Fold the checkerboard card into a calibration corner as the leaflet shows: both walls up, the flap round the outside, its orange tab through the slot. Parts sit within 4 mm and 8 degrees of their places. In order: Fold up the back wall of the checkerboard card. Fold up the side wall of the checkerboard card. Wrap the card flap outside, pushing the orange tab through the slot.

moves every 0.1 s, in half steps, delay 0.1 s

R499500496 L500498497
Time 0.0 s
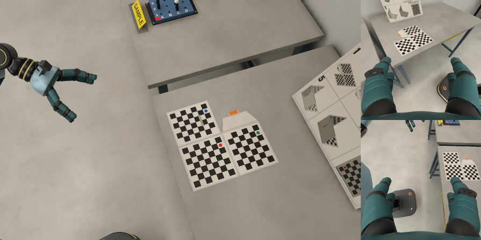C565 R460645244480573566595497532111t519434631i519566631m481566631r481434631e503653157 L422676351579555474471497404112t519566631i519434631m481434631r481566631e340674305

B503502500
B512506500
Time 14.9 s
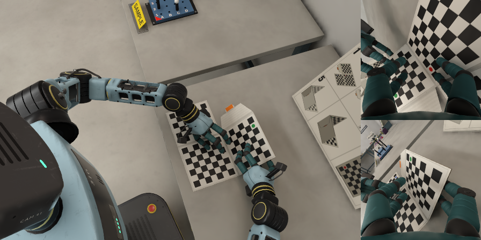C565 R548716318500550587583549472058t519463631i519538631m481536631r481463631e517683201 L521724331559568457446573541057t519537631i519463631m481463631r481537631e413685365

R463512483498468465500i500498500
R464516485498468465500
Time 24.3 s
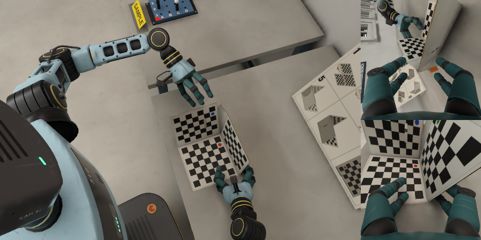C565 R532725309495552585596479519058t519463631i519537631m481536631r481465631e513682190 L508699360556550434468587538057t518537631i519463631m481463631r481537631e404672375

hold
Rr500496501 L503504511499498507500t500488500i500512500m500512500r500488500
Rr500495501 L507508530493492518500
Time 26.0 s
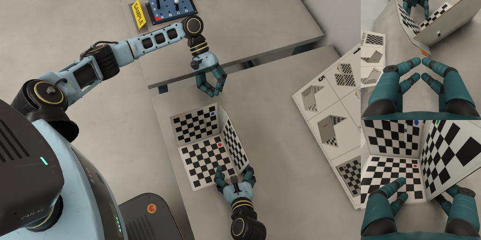C565 R533725309495552586596479519057t519463631i519537631m481536631r481464631e513682191 L522709372535562429413550501003t518510630i519491630m481490630r481510630e435670375

L514506455
Rr500491502 L515502453
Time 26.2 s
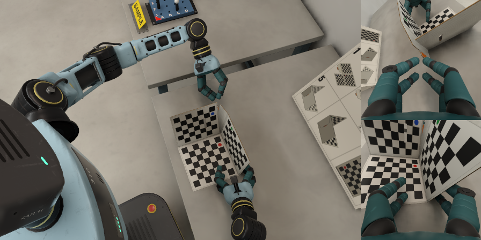C565 R533725309495552586596479519057t519463631i519537631m481536631r481464631e513682190 L522711369532562428410543497005t518511631i519489631m481489631r481511631e437671375

L514502460499496504500
Ri500499500 L508502469497492509500
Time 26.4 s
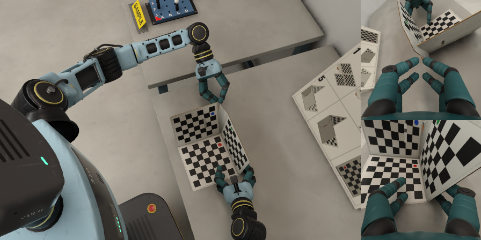C565 R533725309495551586596479519057t519463631i519537631m481536631r481464631e513682190 L523711365531562428409542497006t518511631i519489631m481489631r481511631e437672374

Rr500491501 L504502479492486517500e494500500
L500502486488478524500
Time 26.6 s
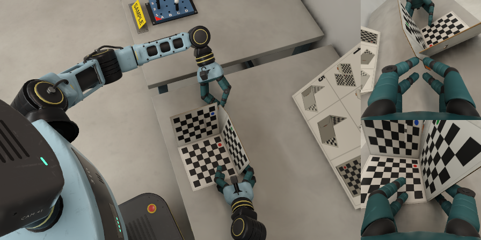C565 R533725309495551586596479519057t519463631i519537631m481536631r481464631e513682190 L524711362531563428408540495006t518511631i519489631m481489631r481511631e437672374

Rr500490501 L497502492485474530500
L494502494485470533500
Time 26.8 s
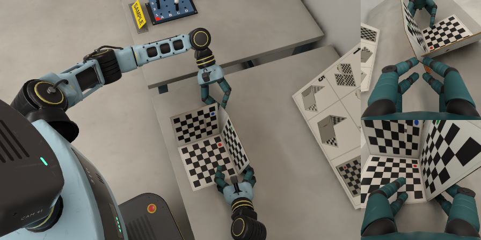C565 R533725309495551586596479519057t519463631i519537631m481536631r481464631e513682190 L524711361531562428407534490006t518511631i519489631m481489631r481511631e436672374

L493502493485470536500
L491502494483468537500
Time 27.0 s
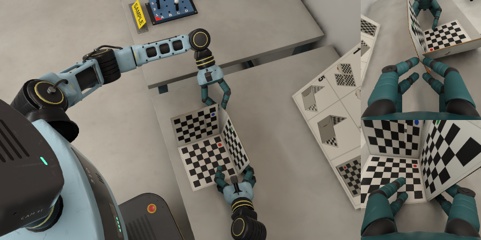C565 R533725309495551586596479519057t519463631i519537631m481536631r481464631e513682190 L524711361531562428405525481006t518511631i519489631m481489631r481511631e436672374

Ri500499500 L493502493483468537500
Rr500490501 L494500492483468537500r500502501
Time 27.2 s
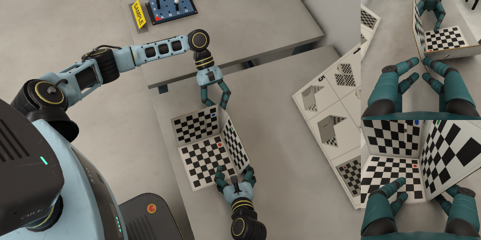C565 R533725309495552586596479519057t519463631i519537631m481536631r481464631e513682190 L523711360531562428405515472007t518512631i519489631m481489631r481510631e435672374

Ri500499500 L497500489485472533500
Rr500489501 L500500483486474528500t501499500
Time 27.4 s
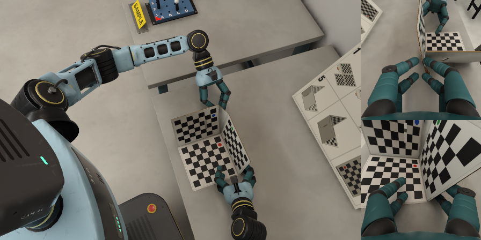C565 R533725309495552586596479519058t519463631i519537631m481536631r481464631e513682190 L523712360531562428407504463007t518512631i519489631m481489631r481510630e434672374

L503500477492482520500r500503501
L507500473496492510500
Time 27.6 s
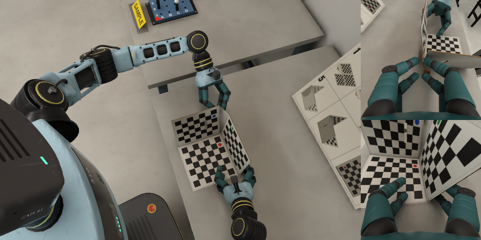C565 R533725309495552586596479519058t519463631i519538631m481536631r481464631e513682190 L523712359531562428410494456007t518512631i519489631m481489631r481509630e433673374

Rr500489500 L508500474500502500500r500505502
L508500483501506493500
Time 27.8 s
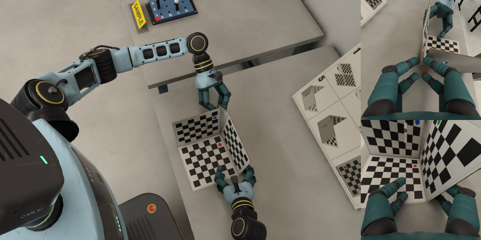C565 R533725309495552585596479519058t519463631i519538631m481536631r481464631e513682190 L523712357531563428413489453006t519511631i519489631m481489631r481511631e433673374

Ri500498500 L506500489503506491500t499500500r500502501
hold
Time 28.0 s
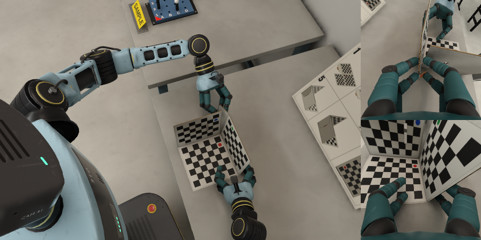C565 R533725309495551586596479519058t519463631i519538631m481536631r481463631e513682191 L524711355531562428412491454006t519511631i519489631m481488631r481513632e433673374

Rr500489501
hold
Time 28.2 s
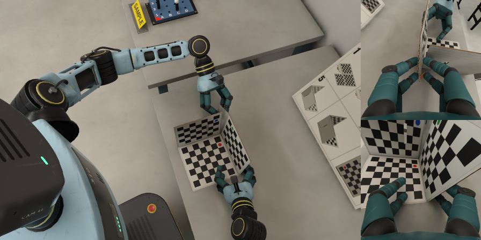C565 R533725309495551586596479519058t519463631i519538631m481536631r481463631e513682190 L524711354531562428411493455006t519511631i519489631m481488631r481513632e433673374

Ri500498500 Lr500499500
hold
Lt500495500i500504500m500505500r500498499
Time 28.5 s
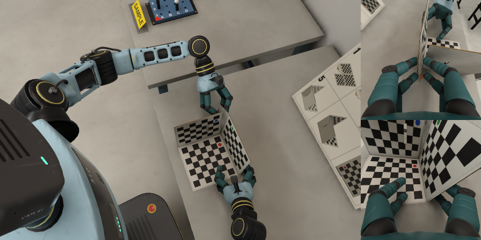C565 R533725309495551586596479519058t519463631i519537631m481536631r481463631e513682190 L524711354531562428411493455006t518511631i519489631m481488631r481513632e433673374

L503502500499500504500
R499518501i500498500 L504502501497498506500i500505500m500501500
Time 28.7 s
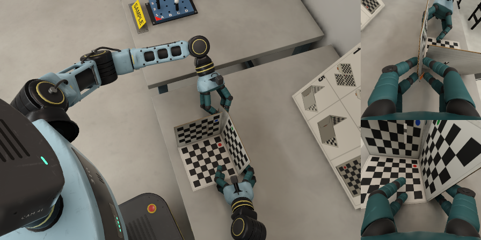C565 R533725309495551586596479519057t519463631i519537631m481536631r481463631e513682190 L524711354531562428411493455003t518509631i519490631m481489631r481513632e433673374

R499520501r500488501 L504500501497496506500t501500500i500501500m500502499r500497499
L501500501499494504500t500495497i500508496m500510495r500488495
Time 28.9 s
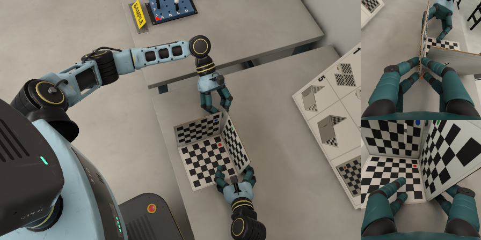C565 R533725309495551586596479518057t519463631i519537631m481536631r481463631e513682190 L524712354530562428411491455000t518507631i519492631m481490632r481513632e434673374

R499522501 L499500499501492501500t500489494i500516491m500519490r500481491
R499524501 L496500499501488501500t500486493i500520489m500523488r500478489
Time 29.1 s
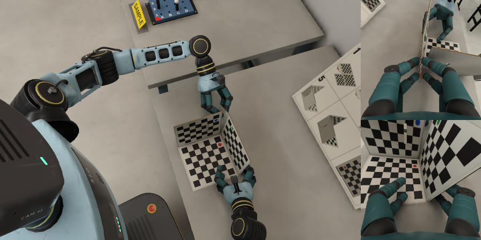C565 R533725309495551586596479518057t519463631i519537631m481536631r481463631e513682191 L524712354531562428412490454000t519507631i519493630m481491631r481509630e434673373

L493500499503478500500t500486493m500520489r500484492
R499526501 L490500496503470500500t500487493m500519490
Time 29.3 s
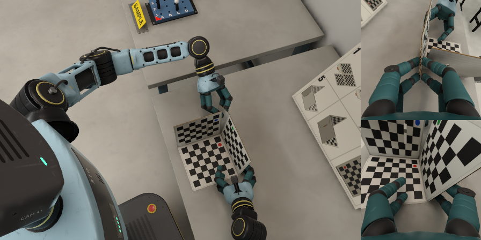C565 R533725309495551586596479519058t519463631i519537631m481536631r481463631e513682191 L524712354533563430414490451000t518506630i519494630m481493630r481507629e433674374

Ri500497500r500488502 L487500496503464500500
L487500493503460503500e431490514
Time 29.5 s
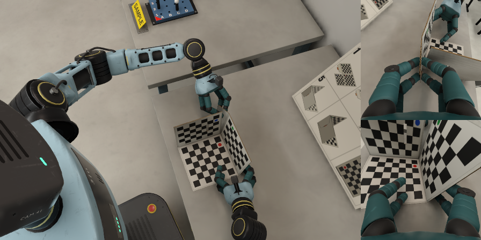C565 R533725309494551586596479519058t519463631i519538631m481536631r481463631e513682191 L524712354539564434418491443000t518506630i519494630m481493630r481507629e429674374

L486498492503456503500
Rr500487501 L487498490503454503500
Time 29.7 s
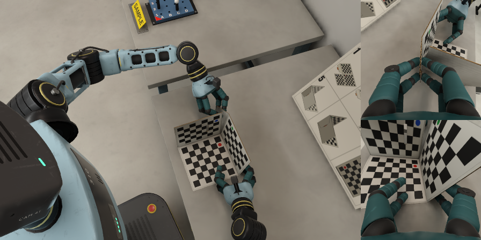C565 R533725309494551586596479519058t519463631i519538631m481536631r481464631e513682191 L523711353546565439425492434000t518506630i519494630m481493630r481506629e424674375

Rr500486501 L487498490503454500500
L490498490503460500500
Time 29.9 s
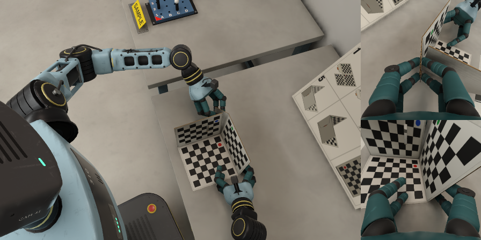C565 R533725309494551586596479519058t519463631i519537631m481536631r481464631e513682191 L522711352553566446434492425000t518506630i519494630m481493630r481506629e418672376

L493500493501472501500r500486493
L497500497
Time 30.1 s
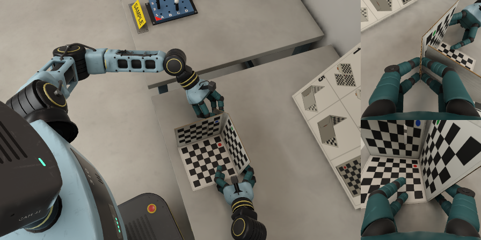C565 R533725309494551586596479519057t519463631i519537631m481536631r481464631e513682191 L521711351559566453443493418000t518506630i519494630m481493630r481506629e413671377

Ri500497500r500485501
hold
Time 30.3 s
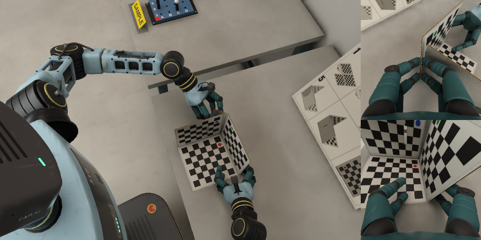C565 R533725309494551586596479519057t519463631i519537631m481536631r481464631e513682191 L521711351560566456446493416000t518506630i519494630m481493630r481507629e412670377

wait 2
Rr500485501 L499500499500490500500t500493497i500509495m500510495r500493497
Rr500484501 L496500493500484500500t499500500i500500501m500499500r500499500
